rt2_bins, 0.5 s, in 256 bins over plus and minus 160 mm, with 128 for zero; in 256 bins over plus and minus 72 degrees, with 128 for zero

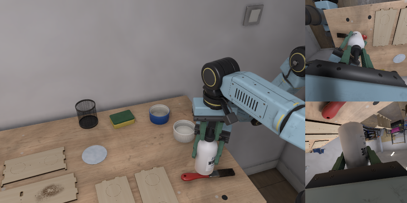R 416 -144 127, 60 71 -37, -77 64 0, 58. L 409 -153 208, 0 0 -100, 95 -32 0, 30. Camera 731 309 727, -25 -77 -59, -95 31 0

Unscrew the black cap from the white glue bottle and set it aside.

0 128 128 128 128 128 128 133 128 128 132 128 128 147 201
